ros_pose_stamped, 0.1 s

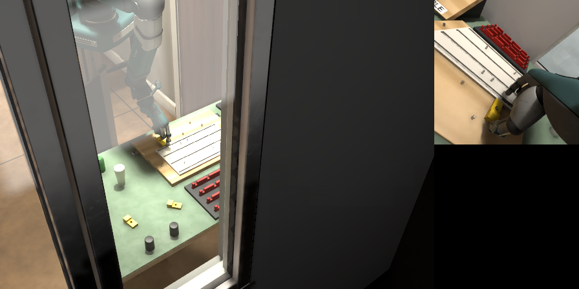R 359 -128 36, 3 3 -100, 87 -49 1, 41, tips 15 9 124, 15 86 125, 6 44 74. Base. Camera 1104 -1374 1257, -29 69 -66, 92 39 1
pose: {position: {x: 0.3586, y: -0.1282, z: 0.0360}, orientation: {x: -0.863, y: -0.505, z: -0.019, w: 0.007}}
gripper: {position: 0.0412}
thumb: {thumb_x: 0.0150, thumb_y: 0.0088, thumb_z: 0.1240}
index: {index_x: 0.0151, index_y: 0.0862, index_z: 0.1255}
middle: {middle_x: 0.0062, middle_y: 0.0437, middle_z: 0.0740}
base: {forward: 0.0000, left: 0.0000, turn_left: 0.000}

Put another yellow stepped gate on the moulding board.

pose: {position: {x: 0.3783, y: -0.1588, z: 0.0503}, orientation: {x: -0.847, y: -0.530, z: 0.006, w: -0.027}}
gripper: {position: 0.0404}
thumb: {thumb_x: 0.0149, thumb_y: 0.0083, thumb_z: 0.1240}
index: {index_x: 0.0151, index_y: 0.0853, index_z: 0.1255}
middle: {middle_x: 0.0063, middle_y: 0.0437, middle_z: 0.0739}
